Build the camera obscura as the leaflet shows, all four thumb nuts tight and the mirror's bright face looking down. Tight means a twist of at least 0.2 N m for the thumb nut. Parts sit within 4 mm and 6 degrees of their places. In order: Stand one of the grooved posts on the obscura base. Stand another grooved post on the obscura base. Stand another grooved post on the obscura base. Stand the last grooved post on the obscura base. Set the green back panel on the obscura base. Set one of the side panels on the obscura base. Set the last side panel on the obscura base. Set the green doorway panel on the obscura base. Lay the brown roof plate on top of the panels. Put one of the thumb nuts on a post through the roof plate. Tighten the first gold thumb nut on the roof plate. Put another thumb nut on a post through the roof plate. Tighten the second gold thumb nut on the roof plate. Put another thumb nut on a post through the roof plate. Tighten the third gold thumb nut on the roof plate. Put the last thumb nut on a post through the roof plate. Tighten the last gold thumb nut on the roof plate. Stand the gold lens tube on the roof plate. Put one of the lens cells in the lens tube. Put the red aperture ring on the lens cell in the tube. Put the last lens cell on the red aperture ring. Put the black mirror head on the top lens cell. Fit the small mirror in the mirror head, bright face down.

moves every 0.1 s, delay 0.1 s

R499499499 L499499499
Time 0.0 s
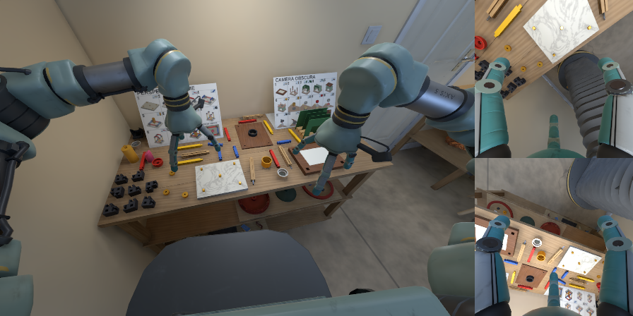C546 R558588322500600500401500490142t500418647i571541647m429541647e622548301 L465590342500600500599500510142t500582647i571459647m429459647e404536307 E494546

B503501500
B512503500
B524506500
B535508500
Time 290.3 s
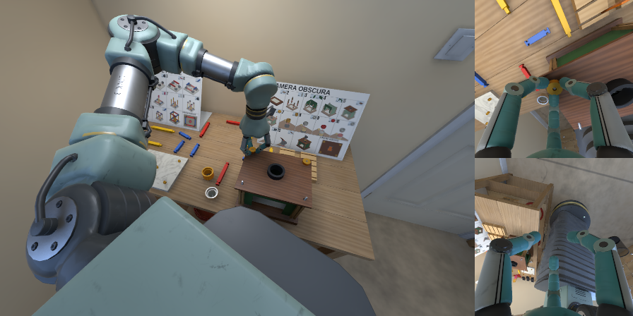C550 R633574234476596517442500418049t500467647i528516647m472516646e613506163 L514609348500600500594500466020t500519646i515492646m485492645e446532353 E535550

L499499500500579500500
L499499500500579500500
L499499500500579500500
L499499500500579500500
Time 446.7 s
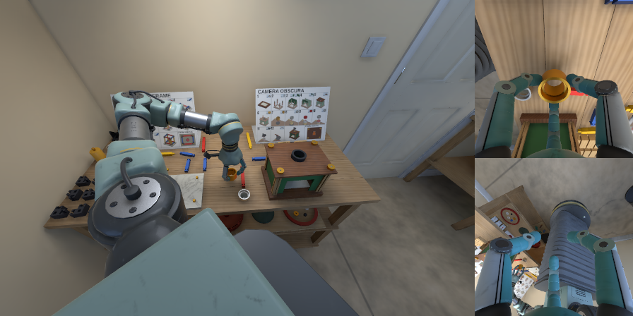C545 R630575199481596522423500436049t500467647i528516647m472516646e592507136 L494638361500600500442500582043t500531646i526485646m476486646e426561355 E550545

L518461502500498500500
L525450503500497500500
Re501500501 L533443503500495500500e530483513
L538441503500494500500e537479515
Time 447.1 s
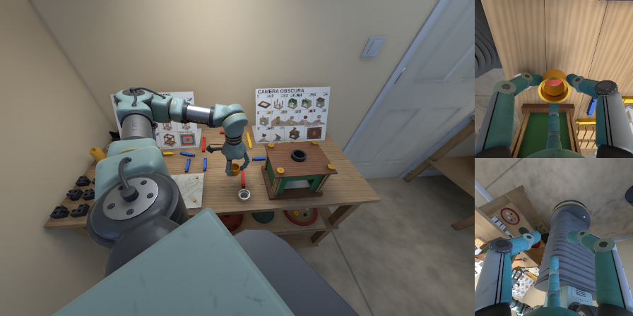C545 R630575199481596522423500436049t500467647i528516647m472516646e592507136 L499628362500600500441500581043t500531646i526485646m476486646e429559357 E550545

L543442503500492500500
L547444503500490500500
L551448503500489500500
L554452503500487500500
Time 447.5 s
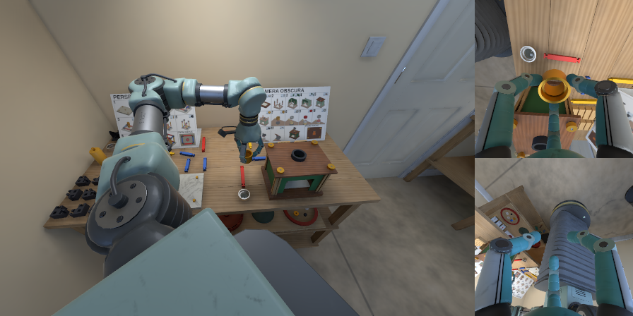C545 R630575199481596522423500436049t500467647i528516647m472516646e592507136 L512610363500600500435500576043t500531646i526485646m476486646e442552362 E550545

L558457502500486500500
L562462502500485500500
L566469501500484500500
L568476500501482500500
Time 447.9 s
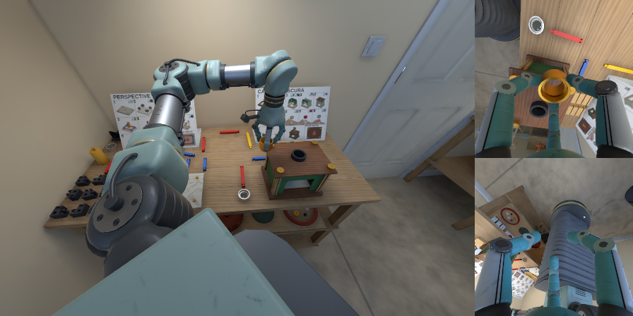C545 R630575199481596522423500436049t500467647i528516647m472516646e592507136 L528597364500600500425500566043t500531646i526486646m476486646e461544365 E550545

L568489498501481500500
L565502496501482500500
L550516495500487499500
L532525494500492499500
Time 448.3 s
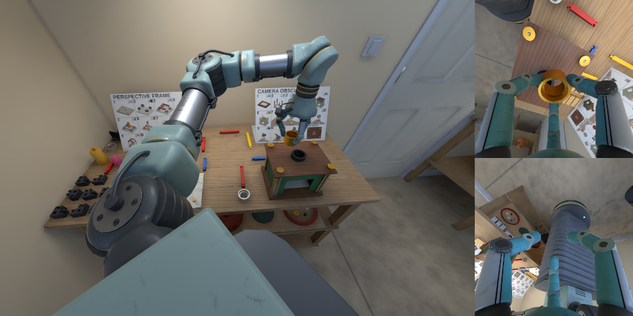C545 R629575199481596522423500436049t500467647i528516647m472516646e591507136 L552590364499600500412499548043t500531646i525486646m476486646e483541364 E550545

L514525496
L504519497
L500511499
L499506500
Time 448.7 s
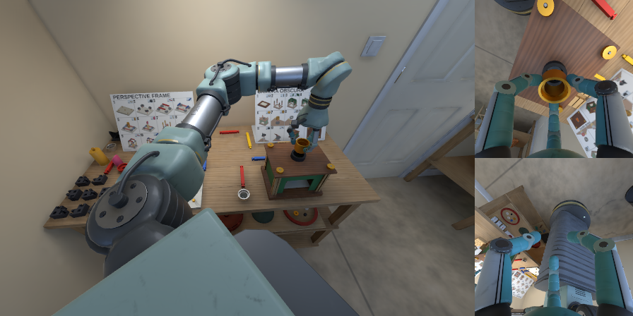C545 R629575199481596522423500436049t500467647i528516647m472516646e591507136 L561598363499600500409500542043t500531646i525486646m476486646e491546363 E550545

L499503500i485510494m515510494
hold
hold
hold
